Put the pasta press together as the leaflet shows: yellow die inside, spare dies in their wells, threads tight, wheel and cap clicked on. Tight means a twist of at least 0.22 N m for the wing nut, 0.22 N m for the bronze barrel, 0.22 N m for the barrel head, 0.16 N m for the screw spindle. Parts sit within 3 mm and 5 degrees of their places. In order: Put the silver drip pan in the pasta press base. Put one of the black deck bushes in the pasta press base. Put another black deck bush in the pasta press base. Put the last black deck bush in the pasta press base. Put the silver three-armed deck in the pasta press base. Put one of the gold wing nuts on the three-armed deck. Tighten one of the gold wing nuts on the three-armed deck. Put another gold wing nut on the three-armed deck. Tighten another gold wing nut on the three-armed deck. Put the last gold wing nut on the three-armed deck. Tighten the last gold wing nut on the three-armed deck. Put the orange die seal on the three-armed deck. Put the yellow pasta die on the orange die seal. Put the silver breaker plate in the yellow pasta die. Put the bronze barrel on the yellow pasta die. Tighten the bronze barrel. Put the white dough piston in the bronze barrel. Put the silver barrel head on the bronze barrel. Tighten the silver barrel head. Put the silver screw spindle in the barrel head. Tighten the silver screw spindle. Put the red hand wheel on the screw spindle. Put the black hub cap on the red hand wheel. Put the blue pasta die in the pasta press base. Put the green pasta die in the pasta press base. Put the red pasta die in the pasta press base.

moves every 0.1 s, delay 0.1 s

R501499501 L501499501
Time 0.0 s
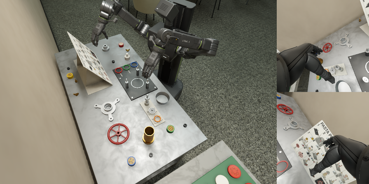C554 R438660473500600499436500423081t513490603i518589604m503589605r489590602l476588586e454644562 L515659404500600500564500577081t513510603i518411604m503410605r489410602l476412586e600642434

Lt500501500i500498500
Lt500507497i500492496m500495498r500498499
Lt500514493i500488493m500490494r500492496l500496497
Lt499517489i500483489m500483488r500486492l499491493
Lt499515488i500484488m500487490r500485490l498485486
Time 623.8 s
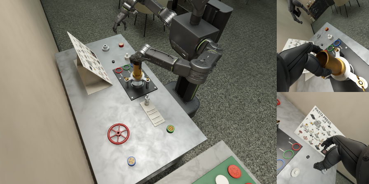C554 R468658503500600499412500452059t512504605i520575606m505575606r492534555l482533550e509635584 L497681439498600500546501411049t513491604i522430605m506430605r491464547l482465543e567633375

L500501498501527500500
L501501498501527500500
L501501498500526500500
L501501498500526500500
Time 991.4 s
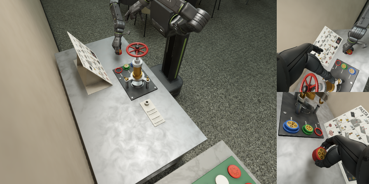C554 R460711506501600500472501404039t512513605i521564605m505564606r492536547l482535543e452645597 L494629484499600500600501505081t513511603i520411605m505410605r492466556l482467550e578610448

R504497442
R503499442
R503502444e516509448
R502509450e517513452
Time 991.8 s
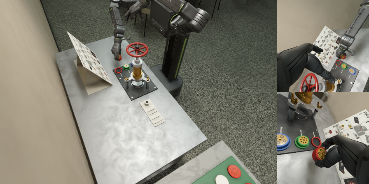C554 R460710490501600500472501404039t512513605i521564605m505564606r492536547l482535543e454646584 L494629484499600500600501506081t513511603i520411605m505410605r492466556l482467550e578610447

R501515458e517516458
R500518468
R500517478
R500511488
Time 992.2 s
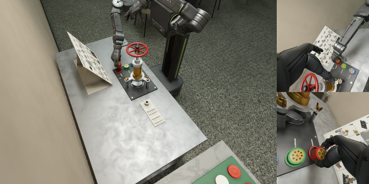C554 R461714475501600500472501404039t512513605i521564605m505564606r492536547l482535543e459650570 L494629483499600500600501505081t513511603i520411605m505410605r492466556l482467550e578610448

R500506495
hold
Rt502520496
hold
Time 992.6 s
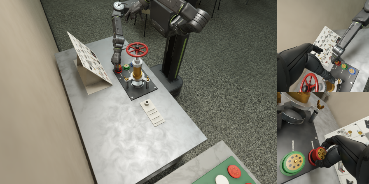C554 R460717472501600500472500404039t512513605i521564605m505564606r492536547l482535543e460653566 L494629484499600500600501505081t513511603i520411605m505410605r492466556l482467550e578610448

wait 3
R500499502
hold
hold
R500500502
R499502501
R499504501
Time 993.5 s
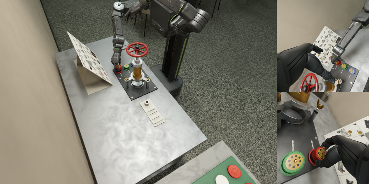C554 R460717472501600500472500404039t513513605i521564605m505564606r492536547l482535543e460653567 L494629483499600500600501505081t513511603i520411605m505410605r492466556l482467550e578610448

R499506501
R500507501
R500507501
R500506501
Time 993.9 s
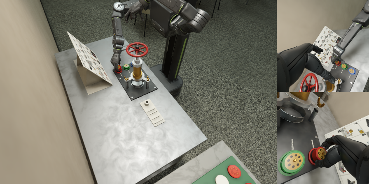C554 R460719472501600500472500404039t513513605i521564605m505564606r492536547l482535543e460654566 L494629483499600500600501505081t513511603i520411605m505410605r492466556l482467550e578610448

R500504501
R500503501
R500502501
R500502501
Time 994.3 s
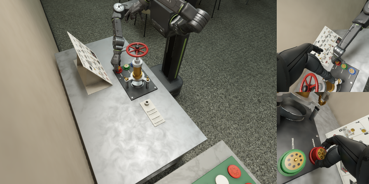C554 R460721472501600500472500404039t513513605i521564605m505564606r492536547l482535543e461655566 L494629483499600500600501505081t513511603i520411605m505410605r492466556l482467550e578610448

R500503501
R500503501
R500499501
hold
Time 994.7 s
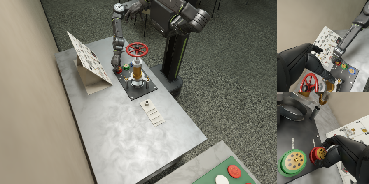C554 R460722471501600500472500404039t514512605i521564605m505564605r492536547l482535543e461656566 L494629484499600500600501505081t513511603i520411605m505410605r492466556l482467550e578610448

hold
hold
hold
hold
